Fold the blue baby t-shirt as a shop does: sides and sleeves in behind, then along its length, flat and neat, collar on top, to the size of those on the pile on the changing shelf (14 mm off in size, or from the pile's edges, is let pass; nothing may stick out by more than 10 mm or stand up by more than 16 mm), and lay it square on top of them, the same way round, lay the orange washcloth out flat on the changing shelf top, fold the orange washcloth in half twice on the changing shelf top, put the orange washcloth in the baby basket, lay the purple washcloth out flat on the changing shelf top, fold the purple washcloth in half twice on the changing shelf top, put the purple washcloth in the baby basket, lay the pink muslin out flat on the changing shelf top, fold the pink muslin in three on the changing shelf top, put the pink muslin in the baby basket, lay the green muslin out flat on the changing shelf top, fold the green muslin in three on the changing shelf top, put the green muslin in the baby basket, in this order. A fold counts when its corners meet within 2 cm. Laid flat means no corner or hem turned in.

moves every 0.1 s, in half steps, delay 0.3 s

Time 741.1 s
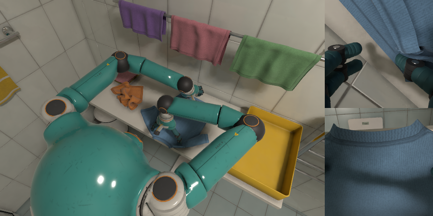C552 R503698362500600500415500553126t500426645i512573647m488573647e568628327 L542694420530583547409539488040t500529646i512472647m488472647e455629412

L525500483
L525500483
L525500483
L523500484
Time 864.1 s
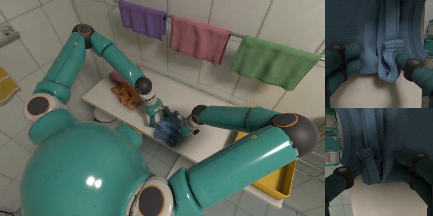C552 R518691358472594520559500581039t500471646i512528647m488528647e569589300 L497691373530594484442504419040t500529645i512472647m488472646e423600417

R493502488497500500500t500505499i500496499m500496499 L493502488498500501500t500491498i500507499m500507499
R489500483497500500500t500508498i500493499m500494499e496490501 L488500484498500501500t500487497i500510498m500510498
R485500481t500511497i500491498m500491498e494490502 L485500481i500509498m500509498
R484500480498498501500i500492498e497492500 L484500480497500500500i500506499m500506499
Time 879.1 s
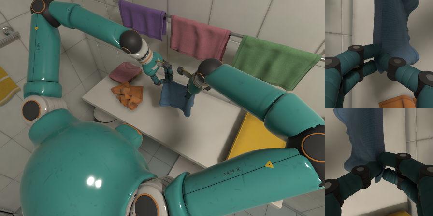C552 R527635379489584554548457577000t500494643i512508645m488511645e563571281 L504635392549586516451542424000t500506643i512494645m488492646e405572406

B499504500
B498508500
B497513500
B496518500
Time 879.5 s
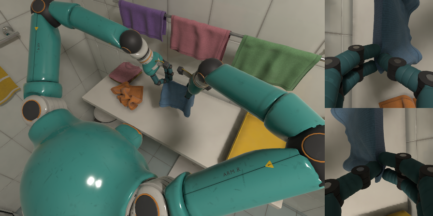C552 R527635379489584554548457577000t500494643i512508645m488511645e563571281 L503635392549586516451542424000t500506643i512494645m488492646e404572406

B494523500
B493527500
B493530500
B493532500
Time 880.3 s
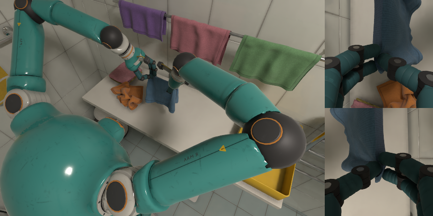C552 R507635387489584553548457577000t500494643i512508645m488511645e543571289 L483635400549586516451542423000t500506643i512494645m488492646e384572414

B491538500
B491537500
B492535500
B493533500
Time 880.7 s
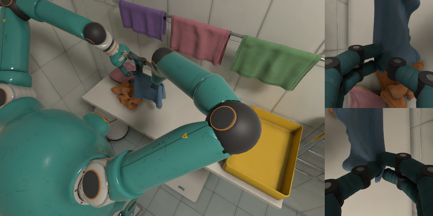C552 R491635393489584553548457577000t500494643i512508645m488511645e527571296 L468635406549586516451542423000t500506643i512494645m488492646e369572420

B493531500
B493527500
B494524499
B495520499
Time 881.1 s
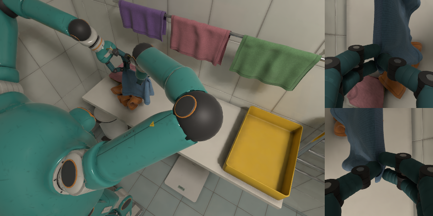C552 R477635399489584553548457577000t500494643i512508645m488511645e514571301 L454635412549586516451542423000t500506643i512494645m488492646e355572426

B497515500
B498510501
B499506500
hold
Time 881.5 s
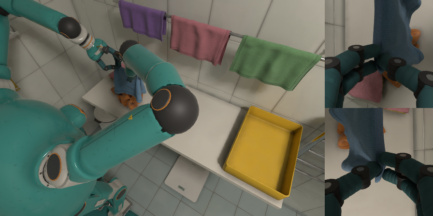C552 R469635402489584553548457577000t500494643i512508645m488511645e505571305 L445635415549586516451542424000t500506643i512494645m488492646e346572430

hold
hold
R500500500
hold
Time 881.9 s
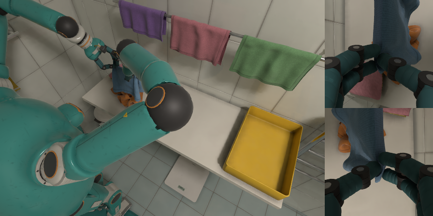C552 R468635403489584553548457577000t500494643i512508645m488511645e504571305 L444635416549586516451542424000t500506643i512494645m488492646e345572430

hold
hold
hold
hold
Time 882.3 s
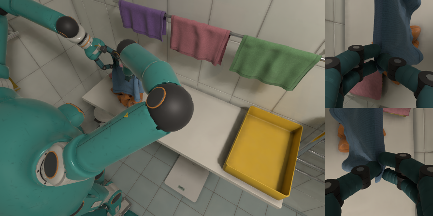C552 R468635403489584553548457577000t500494643i512508645m488511645e504571305 L444635416549586516451542424000t500506643i512494645m488492646e345572430

hold
hold
hold
hold
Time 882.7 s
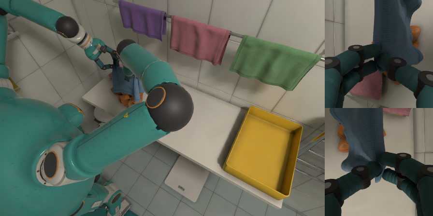C552 R468635403489584553548457577000t500494643i512508645m488511645e504571305 L444635416549586516451542424000t500506643i512494645m488492646e345572430

hold
hold
hold
hold
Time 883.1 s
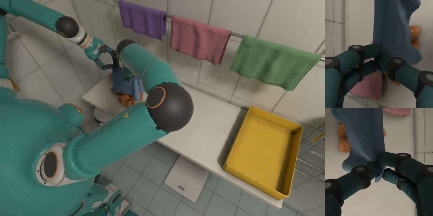C552 R468635403489584553548457577000t500494643i512508645m488511645e504571305 L444635416549586516451542424000t500506643i512494645m488492646e345572430

hold
hold
hold
hold
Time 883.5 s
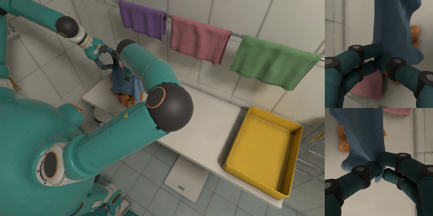C552 R468635403489584553548457577000t500494643i512508645m488511645e504571305 L444635416549586516451542424000t500506643i512494645m488492646e345572430

hold
hold
hold
hold
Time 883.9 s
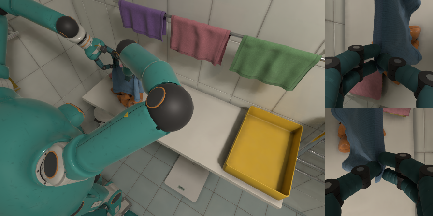C552 R468635403489584553548457577000t500494643i512508645m488511645e504571305 L444635416549586516451542424000t500506643i512494645m488492646e345572430

R483500514503500498500 L483500514503500498500
R464500529506500498500 L464500529506500498500
R456502538508500497500 L456502538506498498500
R460500540508500497500 L460502540508498497500
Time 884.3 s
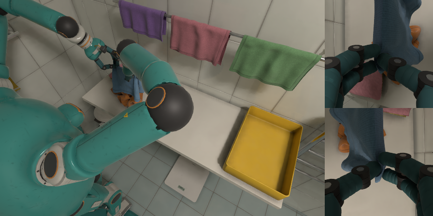C552 R467635404489583554548456576000t500494643i512508645m488511645e503571307 L443635417550585517451543424000t500506643i512494645m488492646e343572431

R464500539508500497500e472482542 L464502539508500497500
R467500539508500497500e471482541 L467500539508500497500
R467502539508500497500e472488542 L467500539508498497500
R468502541508500497500e474492541 L468502541508498497500
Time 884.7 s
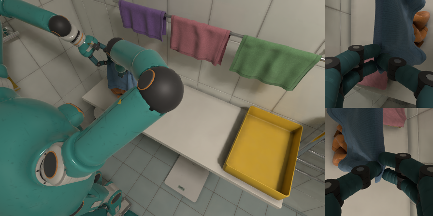C552 R458635412491581558547452574000t500494643i512508645m488510645e498567316 L435635425552583521453548426000t500506643i512494645m488492646e332575432

R471504541508500497500e472494542 L470504542506500498500
R473500540508498497500e474496538 L471502541508500497500
R473500540508498497500e473496537 L473500540508498497500
R474506541508500497500i500492496e470496539 L474504541508498497500
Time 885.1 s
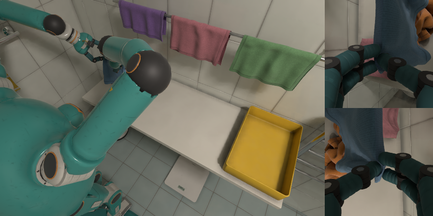C552 R451636421493578562545447572000t500494643i512508645m488510645e492565326 L428635434553581526455553428000t500506643i512494645m488492646e323579432

R475502543509500495500 L475502543509500495500
R478500543512500493500 L478500543512500493500
R481508543512500493500i500492497 L479508545512500493500
R483504547514500492500 L483504547514500492500
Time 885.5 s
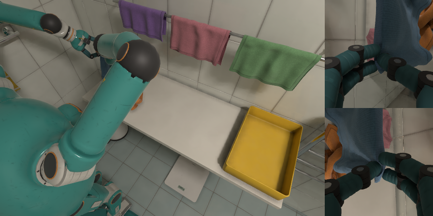C552 R446636429495575566543442569000t500494643i512508645m488510645e488565332 L423635442556577530457558431000t500506643i512494645m488492646e317582431

R485502548514500492500 L485504548514500492500
R487504551514500492500m500490496 L486504550514498492500
R490504552514500492500 L488504553514498492500t500489495
R492506547512500493500e478516533 L490506549512500493500
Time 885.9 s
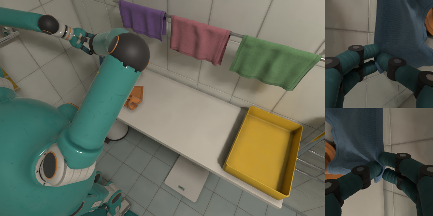C552 R442636441500568573539433563000t500494643i512507645m488510645e480566342 L419636453560570538461567438000t500506643i512494645m488492646e309586430

R495502529509500495500 L494504531508500497500
hold
R500498500 L500498500502500499500
hold
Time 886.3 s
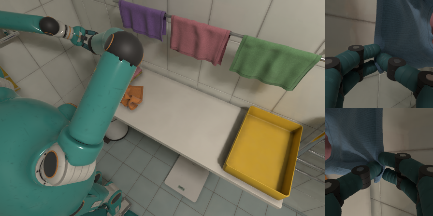C552 R440637450503563578535426558000t500494643i512507645m488510646e477569348 L417637463563564543464574443000t500506643i512494645m488492646e306589429

hold
hold
hold
hold
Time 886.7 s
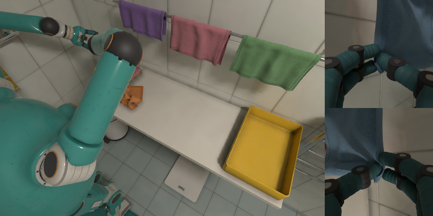C552 R440637450503562579535426557000t500494643i512507645m488510646e476569349 L417637463564563544465575444000t500506643i512494645m488492646e306590429

hold
hold
hold
hold
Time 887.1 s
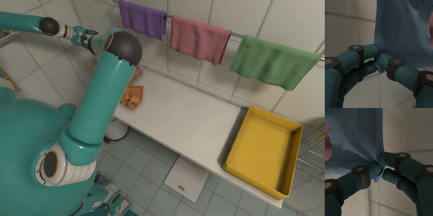C552 R440637450503562579535426557000t500494643i512507645m488510646e476569349 L417637463564563544465575444000t500506643i512494645m488492646e306590429

hold
hold
hold
hold
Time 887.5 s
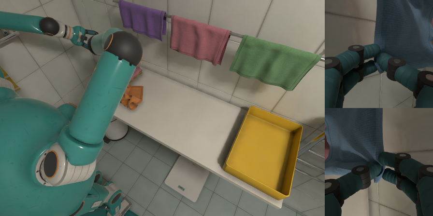C552 R440637450503562579535426557000t500494643i512507645m488510646e476569349 L417637463564563544465575443000t500506643i512494645m488492646e306590429

hold
hold
hold
hold
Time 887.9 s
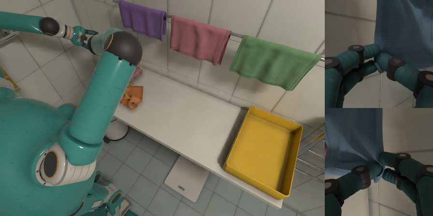C552 R440637450503562579535426557000t500494643i512507645m488510646e476569349 L417637463564563544465575443000t500506643i512494645m488492646e306590429

hold
hold
hold
hold
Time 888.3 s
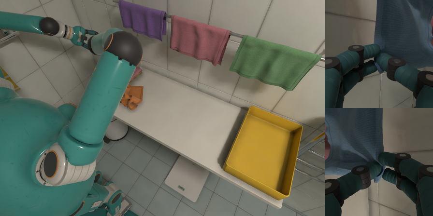C552 R440637450503562579535426557000t500494643i512507645m488510646e476569349 L417637463564563544465575443000t500506643i512494645m488492646e306590429

hold
hold
hold
R509508511506500498500 L509508511506498498500
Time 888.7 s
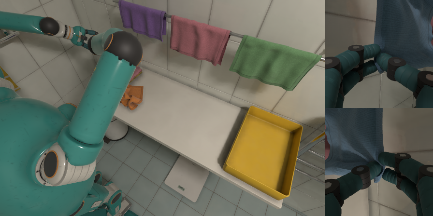C552 R440637450503562579535426557000t500494643i512507645m488510646e476569349 L417637463564563544465575443000t500506643i512494645m488492646e306590429

R516516523513498494500 L515516522513496494500
R520522528518498493500 L520522528518496493500
R520518528519498492500 L520520528519496492500e520508515
R520518528518496491500 L518518526518496491500
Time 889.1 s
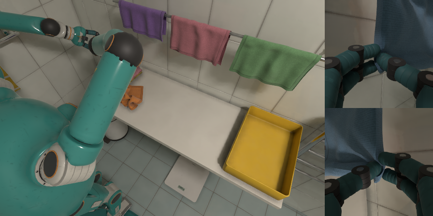C552 R442639453504558581533422554000t500494643i512507645m488510646e478572350 L419639465564560547467578446000t500506643i512494645m488492646e307590431

R518516529517496492500 L518514526517498492500
R518514529517498492500 L518514529518496493500
R520514528517498492500 L521514529518496493500
R521514529513498494500e510536513 L521514529512498493500
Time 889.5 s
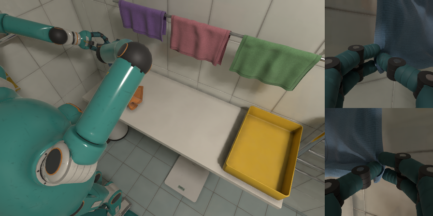C552 R446643459505547588527414544000t500494643i512507645m488510646e482582354 L423642472566550556473586456000t500506643i512494645m488492646e312593434

R521512532510498497500t500510496e504528512 L519512531508498497500
R519508531506498498500 L518508532506498498500
R521510529505500496500m500489496 L519510531505500496500
R521508532506500498500i500491496 L521510532505500496500
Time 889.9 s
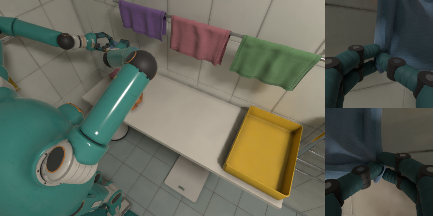C552 R451645466506538592522409536000t500495643i512507645m488510646e484589357 L427645478567541562477591464000t500506643i512494645m488492646e317597438

R521510532506498498500t500510495 L519510533506498498500
R522506534m500488495 L521508532506500498500
R522506534506500498500i500490496 L521506532506500498500
R522506534506500498500e493524513 L520504535505498496500
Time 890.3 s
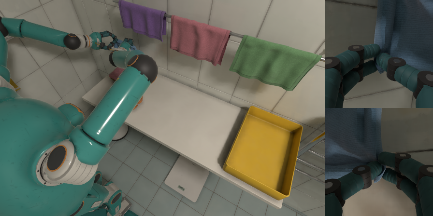C552 R454647471506535593521408533000t500495643i512508645m488510646e485594359 L431647484567538563479592467000t500506643i512494645m488492646e320600440

R521506532505500496500 L521504532505498496500e519526511
R513500520503500498500 L512502521e508522507
Le500514503
hold
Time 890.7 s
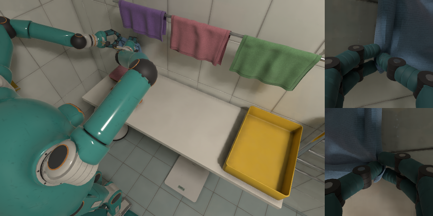C552 R460648480506531595518406529000t500495643i512507645m488510646e483600362 L437648492568534566482594471000t500506643i512494645m488492646e326605443

hold
hold
hold
hold
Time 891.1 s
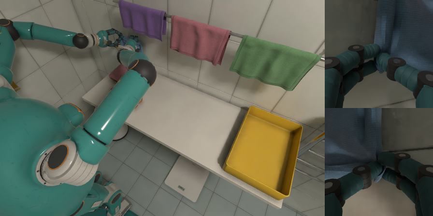C552 R460648480506531595518406529000t500495643i512507646m488510646e483601362 L437648493568533566482594471000t500506643i512494645m488492646e326606443

hold
hold
hold
hold
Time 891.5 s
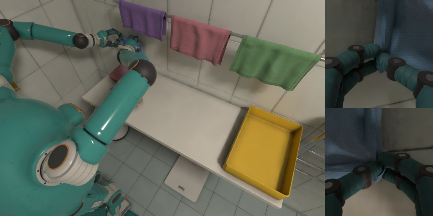C552 R460648480506531595518406529000t500495643i512507646m488510646e483601362 L437648493568533566482594471000t500506643i512494645m488492646e326606443

hold
hold
hold
hold
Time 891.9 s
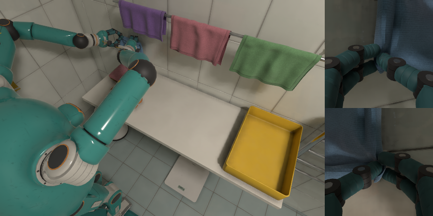C552 R460648480506531595518406529000t500495643i512507646m488510646e483601362 L437648493568533566482594471000t500506643i512494645m488492646e326606443

hold
hold
hold
R501512502 L503512500e498522504
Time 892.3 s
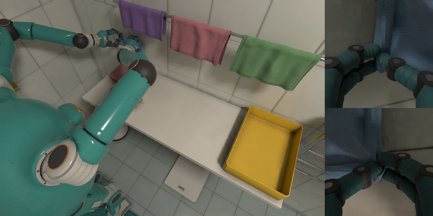C552 R460648480506531595518406529000t500495643i512507646m488510646e483601362 L437648493568533566482594471000t500506643i512494645m488492646e326606443

R502524503 L501526502e495548507
R500528503 L501530502e492554506
R498520501 L500520503e492546503
R496516495 L498514497e493528501
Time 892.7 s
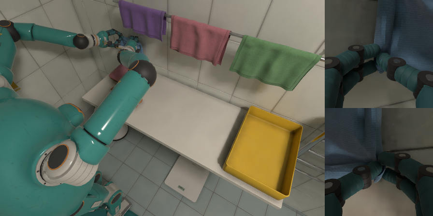C552 R461651481506531595518406529000t500495643i512507646m488510646e483603363 L437651493568534566482594471000t500506643i512494645m488492646e326611444

R494510489498500501500 L494510489498500501500e493510498
R491506482 L491504482
R487508477498500501500 L485508478
R484508474497500502500 L483508475498500501500
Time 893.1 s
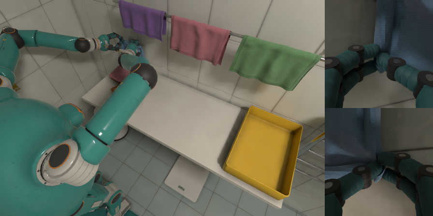C552 R460654480506531595518406530000t500495643i512507646m488510646e484605363 L437654493568534566482594470000t500506643i512494645m488492646e324617444

R483504472 L482504471498500501500
R482502471498500501500 L482504471498500501500
R482508471 L483506472497500502500
R484508474497500502500e503490495 L484508474497500502500
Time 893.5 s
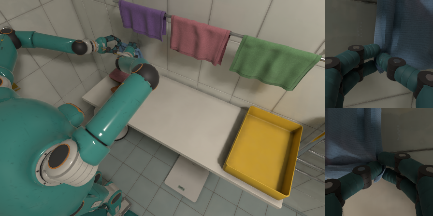C552 R457656475506533594519407531000t500495643i512507646m488510646e486604361 L433655487567535565481593469000t500506643i512494645m488492646e321617443

R486510476 L486510476497500502500
R487512477496500501500 L486514476497500502500
R486516476494500502500 L486516476495500504500
R484516477495500504500 L485516478494500502500
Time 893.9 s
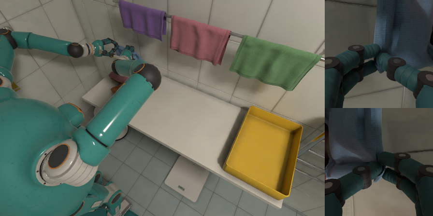C552 R453657469505534594521408532000t500495643i512507645m488510646e487603360 L430657482567538564479592467000t500506643i512494645m488492646e318617442

R485516478497500502500 L485518478
R485518478496500501500 L481518479497500502500
R483518478496500501500e500498500 L481520479495500504500
R482518481494500502500 L479520483495500504500
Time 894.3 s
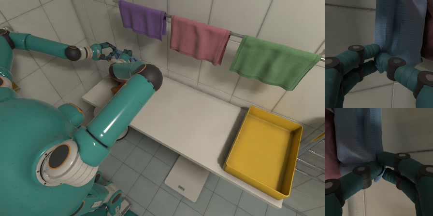C552 R451661464505537593523409535000t500495643i512507645m488510646e488603359 L428660477566541563478591465000t500506643i512494645m488492646e316617441

R482518484494500502500 L476520486494500502500
R480520485494500502500 L474522487494498502500
R478520485492500503500 L471524490492498503500
R476520486492500503500 L471526490492498503500
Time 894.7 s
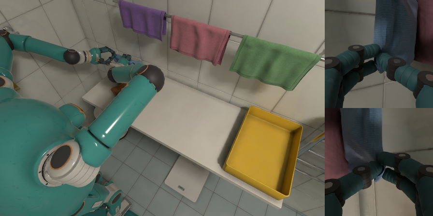C552 R449665459504541591525411539000t500495643i512507645m488510646e488603359 L426665471566544561475589462000t500506643i512494645m488492646e314618441

R479522486494500502500 L468528492494498505500
R477524487494498502500e500508503 L468528492494498505500
R488494507500500497500e500498500 L488494507500500497500
Re499494498
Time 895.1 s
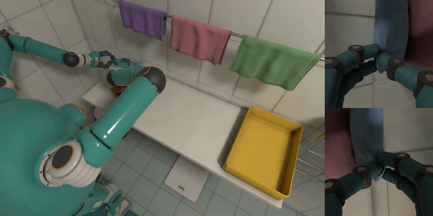C552 R447670456503545589527414542000t500495643i512507645m488510646e489605359 L425669468564549559473587458000t500506643i512494645m488492646e313619440

hold
hold
L482502512
L489502506499500498500
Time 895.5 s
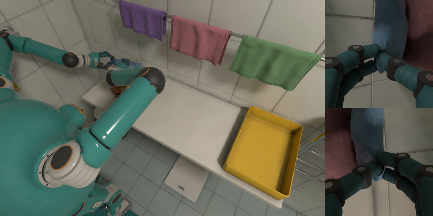C552 R446670456503545589527414543000t500495643i512507645m488510646e488605360 L425669467565549558473587458000t500506643i512494645m488492646e313619440

hold
hold
L492502503499500498500
L498504501
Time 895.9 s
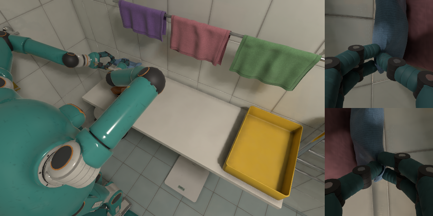C552 R446669455503545589527413542000t500495643i512507645m488510646e489605360 L425669467565549558473587458000t500506643i512494645m488492646e313619440

L503508498
L506510498
hold
L506506498
hold
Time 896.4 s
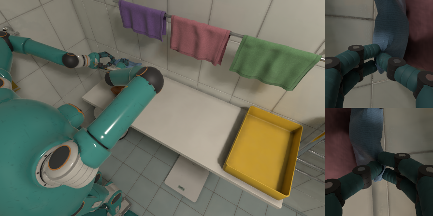C552 R445669455503545589526413542000t500495643i512507645m488510646e488605360 L425669466565548558473587458000t500506643i512494645m488492646e314620441

hold
R502500499 L502500499
hold
hold
